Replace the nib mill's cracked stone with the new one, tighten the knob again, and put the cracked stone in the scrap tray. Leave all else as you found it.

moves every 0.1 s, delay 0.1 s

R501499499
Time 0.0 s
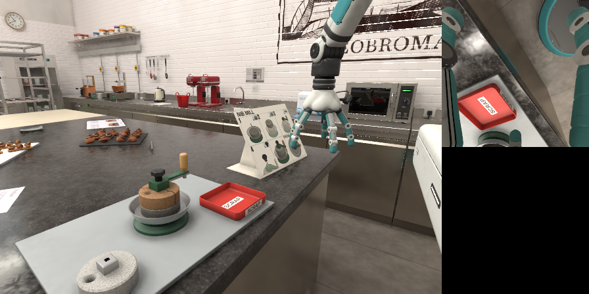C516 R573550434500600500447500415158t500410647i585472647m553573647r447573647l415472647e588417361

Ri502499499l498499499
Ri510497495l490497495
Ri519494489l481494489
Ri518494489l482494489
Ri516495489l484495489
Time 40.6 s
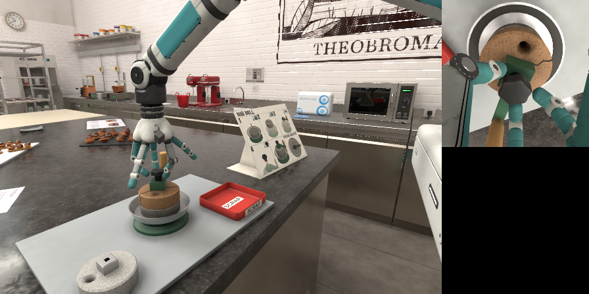C516 R457565412501600502421500562043t500470647i612463629m517524647r483524646l387464629e531451364

R501499500500523500500
R501499500500523500500
R501499500500522501500
R502499500500517501500
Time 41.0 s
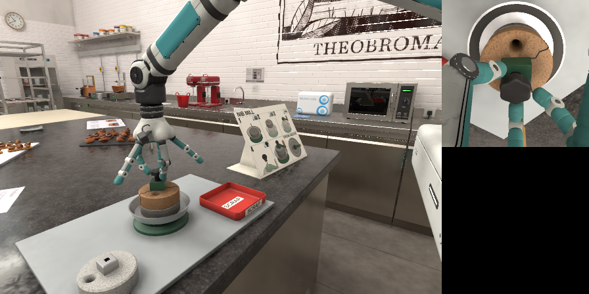C516 R457565412501600501448500586043t500470647i612463629m517524647r483524646l387464629e531451364

R502499501500508500500
hold
hold
hold
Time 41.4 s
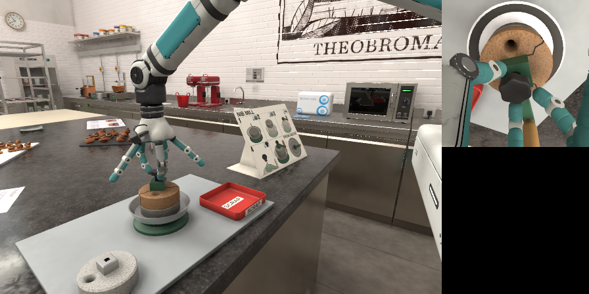C516 R457565412501600501458500591043t500470647i612463629m517524647r483524646l387464629e531451364

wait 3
Rt500504500m498496500r502497500
Rt500506500m497495500r503496500
Rt500506500m497495500
Rt500506500m496495500r503496500
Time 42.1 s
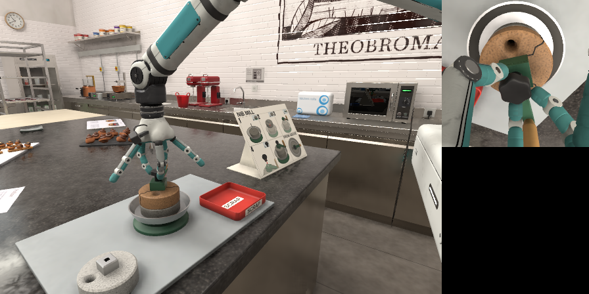C516 R457565412501600501458500591035t500475647i612463629m515520647r485521647l387464629e531451364

Rt500500499m496495499r503496500
Rt500500499m499499499r503496500
Rt500506498m497496498r501498499l501500501
Rt500510497i498501502m496494497r503496497l504501504
R502499499i494502505l506501505
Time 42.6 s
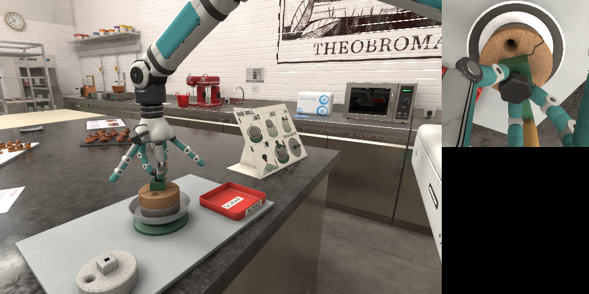C516 R457565412501600501458500591031t500476647i612463630m514519647r486519647l388464630e531451364

Ri494502505l506502505
Ri494502505l506502505
Ri494502505l506502505
Ri494502505l506502505
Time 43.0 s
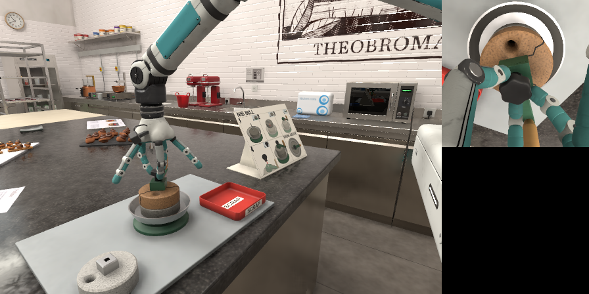C516 R457565412501600501458500591031t500477647i605466636m514520648r486519647l395466636e531451364

Ri494502504l506502504
hold
Ri497501502l503501502
Ri495502503l504501502
hold
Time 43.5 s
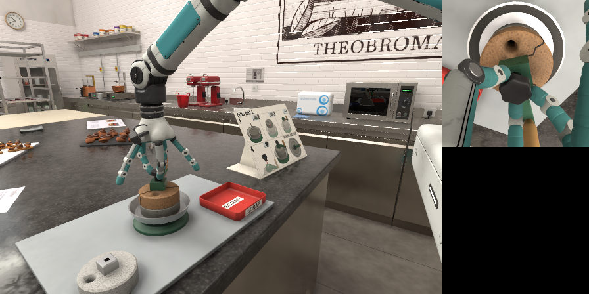C516 R457565412501600501458500591031t500477647i599468640m514520648r486519647l401468640e531451364

R502499500500498500500
R502499500500487500500i497501501l504501502
R501499500500476500500
R501499500500471500500i497501501m496493496l504501502
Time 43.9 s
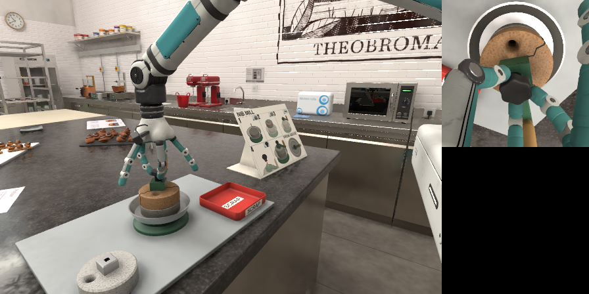C516 R457565412501600501446500584031t500477647i593470643m513520648r486519647l406469643e531451364

R502499501500470500500
R502499501500470500500t500508496i498501501r504495497l502501501
R502499500500470500500t500509495m496492496l502501501
R502499500500471500500t500510495i498500501m495491496r505494496
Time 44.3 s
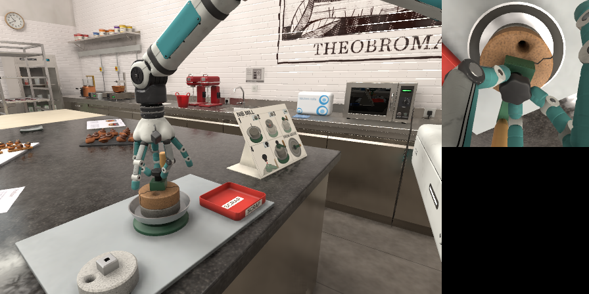C516 R457565412501600502414500551031t500477647i591471644m513520647r486519647l409470644e531451364

R501499500500471500500i498500501
R501499500500472500500
R502499500500483500500r505494497
R502499501500494500500
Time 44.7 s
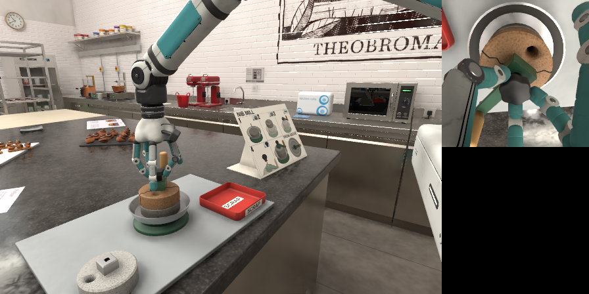C516 R457565412500600502401500512031t500477647i589471645m513520647r486519646l410471645e531450364

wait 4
R501498500
hold
hold
R502497500
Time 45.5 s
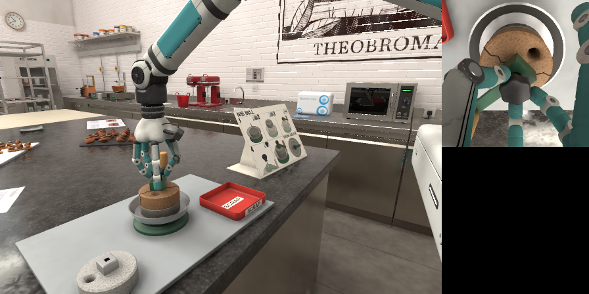C516 R457565412500600502401500510031t500477647i589471645m513520647r486519646l410471645e531450364

hold
R502499500
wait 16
Rt500505498m497496498r502497498
Rt500499500m500499500r500499500
Rm501500500r500501500
Rm501500500r500501500
Rt500499500m501501500r500501500
Rr499501500
Rt500495499i502500499m503504499r497504499l499500499
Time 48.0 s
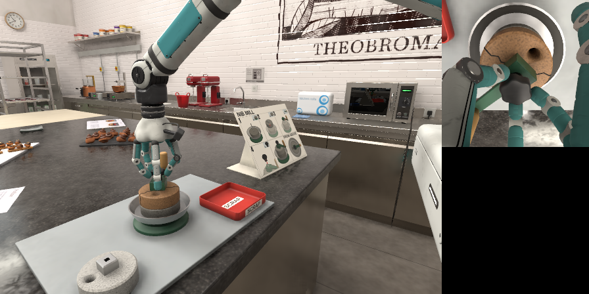C516 R457565412500600502400500510035t500475647i589471645m515522648r485521647l410471645e532450364

Rt500495500i512496494m503504499r497504500l488496493
Rt500496500i513496492m503502499r498502500l484495491
Ri513496492l485495490
Ri511496492l488496491
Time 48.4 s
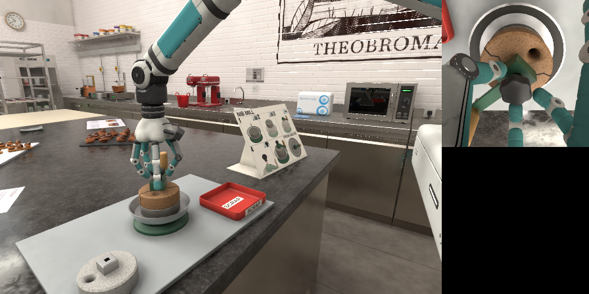C516 R457565412500600502400500510044t500470647i601467638m518524647r483524647l395466636e532450364

Ri511497492l495499496
Ri507498494l496499496
Rl496499496
Ri503499497
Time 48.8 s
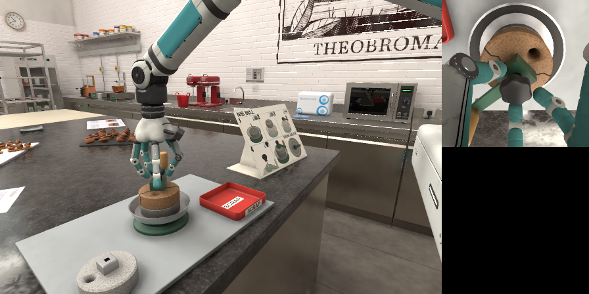C516 R457565412500600502400500510044t500470647i611464631m518524647r483524647l392465634e532450364

hold
hold
Rl498499498
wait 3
R501498500500507500500l494498494
R501498500500519500500
R501499500500527501500l496499496
R501499501500530501500l496499496
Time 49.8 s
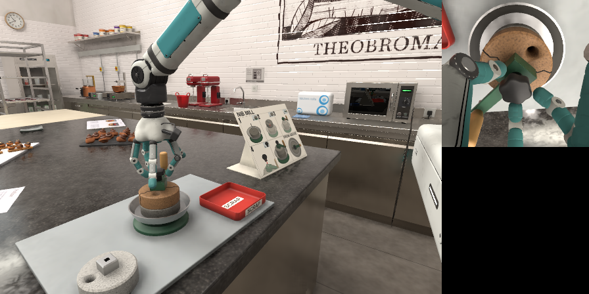C516 R457564412500600502404500529044t500470647i611464631m518524647r483524647l391465632e531450364

R502499501500530500500
R502499500500530500500l496499496
R501499500500530500500
R501499500500530500500
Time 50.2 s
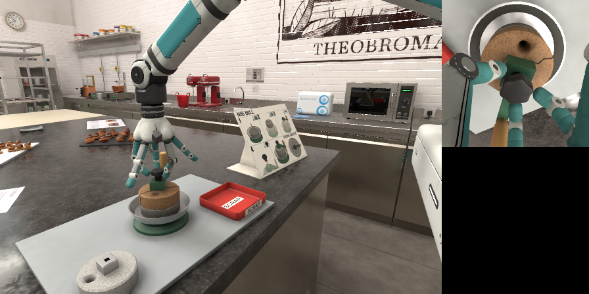C516 R457565412501600502428500569044t500470647i611464631m518524647r483524647l391465633e531451364

R501499500500530501500
R501499500500529501500
R502499501500529500500
R502499501500530500500
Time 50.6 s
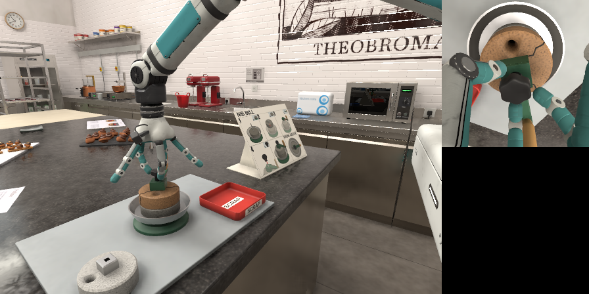C516 R457565412501600501466499594044t500470647i611464631m518524647r483524647l391465633e531451364

R501499500500530500500
R501499500500530500500
R502499500500530500500
R502499500500530501500
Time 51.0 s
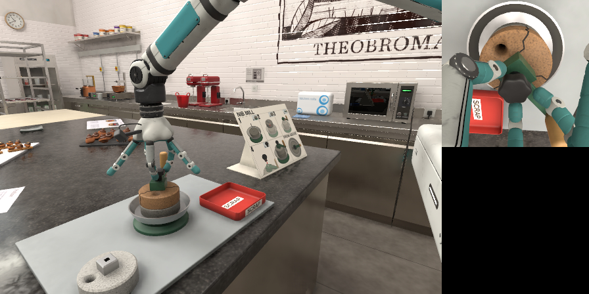C516 R457565412502600501512499599044t500470647i611464631m518524647r483524647l391465633e531452364

R502499500500529501500
R502499500500529500500
R501499500500523500500
R501499499500511500500
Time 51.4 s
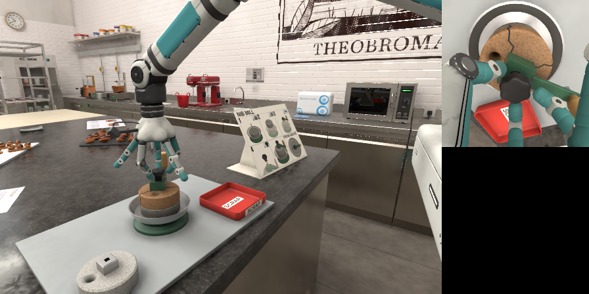C516 R457564412502600500553499585044t500470647i611464631m518524647r483524647l391465633e531451365

hold
hold
hold
R501499501
hold
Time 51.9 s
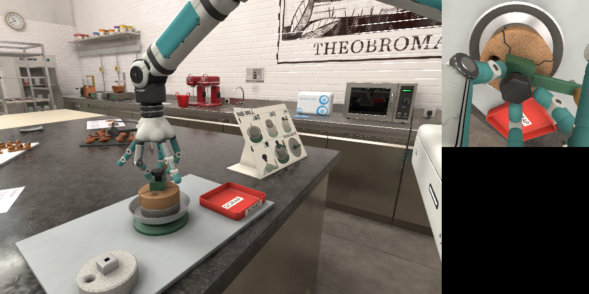C516 R457564412502600500558499582044t500470647i611464631m518524647r483524647l391465633e531451365

hold
hold
Rt500504500m498497500r502497500
Rt500506500m497496500r503496500
Rm497496500r503496500
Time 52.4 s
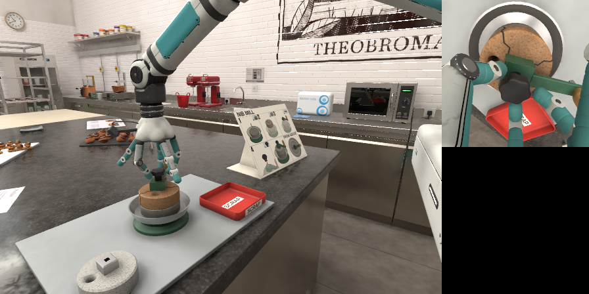C516 R457564412502600500558499582039t500473647i611464631m517522647r484522647l391465633e531452365

Rt500506500m497496500r503496500
Rt500501500m497496500r503496500
Rm497496500r500499500
Rt500504498i501499499m498498499r502497499
Rt500508497i499500500m497496497r503495497l498499498
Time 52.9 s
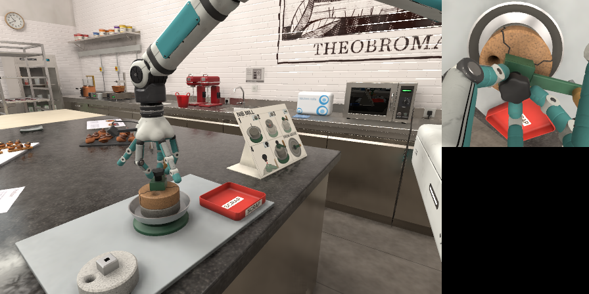C516 R457564412502600500558499582032t500475647i611464631m514519647r485520647l391465633e531452365

Rt500510495i496501504m496495496r505494496l502500502
Rt500508496i494502505m497496497r504495497l505501504
Ri494502505l506502504
Ri494502505l505502504
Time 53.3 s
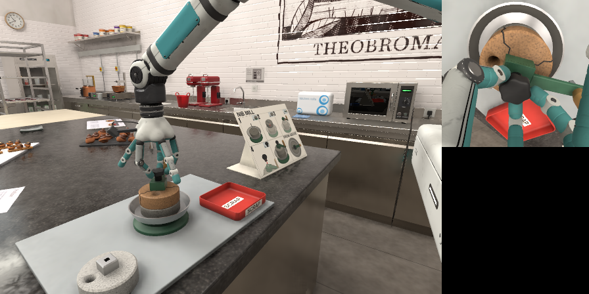C516 R456565412502600500558499582031t500477647i606465635m514519646r486519647l396466637e531452365

Rt500508497i494502505l506502504
Ri494502504m496495498l506502504
Rr504494497
Rl505501503
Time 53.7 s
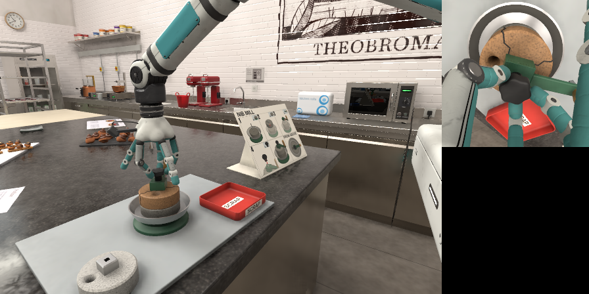C516 R456565412502600500558499582031t500477647i599468640m514519647r486519647l402468641e531452365

Ri496502503m496495497l505501503
Rt500509496i494502503
R502499500500498500500i495502503
R502499500500489500500i498501501
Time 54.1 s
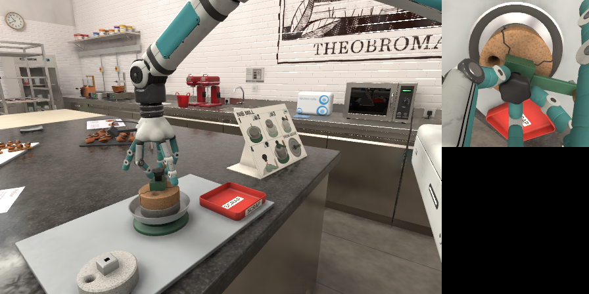C516 R457565412502600500557499582031t500477647i593470643m514519646r486519647l406469644e531452365

R502499500500478500500i497501501m496494497
R502499500500474500500r505494497
R502499500500473500500t500510496
R502499500500473500500i498500501
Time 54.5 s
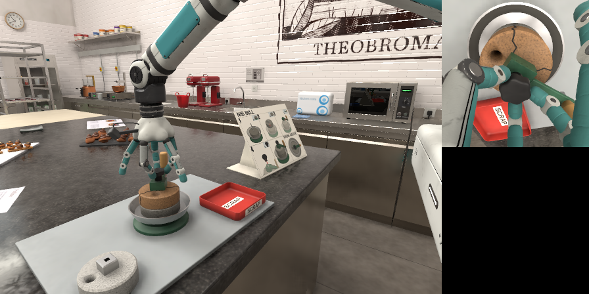C516 R457565412502600500523499597031t500477647i590471644m514519646r486519647l407469644e531451364

R502499500500473500500r506493496
R502499500500474500500
R502499500500474500500
R502499500500475500500
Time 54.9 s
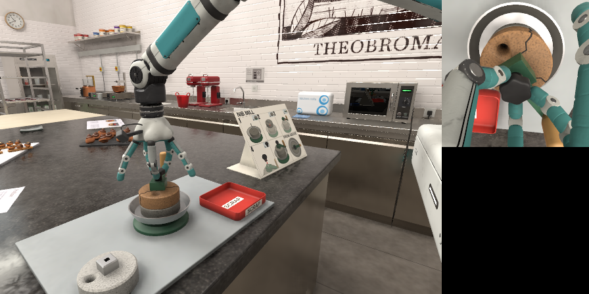C516 R457564412501600501482499598031t500478647i589471645m514519647r486520647l407469644e531451364

R502499500500485500500
R502499501500495500500
hold
hold
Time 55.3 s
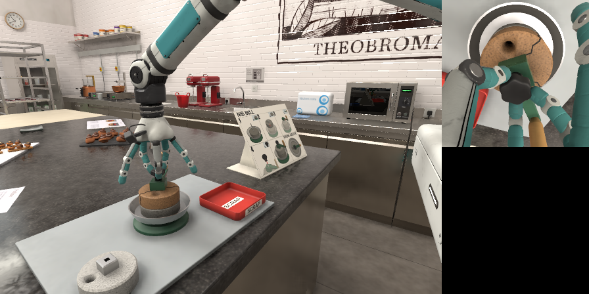C516 R457564412502600501469499595031t500478647i589471645m514519647r486520647l407469644e531451364

hold
hold
R501498500
hold
hold
R502497500
hold
R502499500
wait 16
Rt500505498m498497498r502496498
Rt500501500m500499500r500499500
Rt500499500m500501500r500501500
R501499501m500501500r500501500
Rt500499500m501501500r499501500
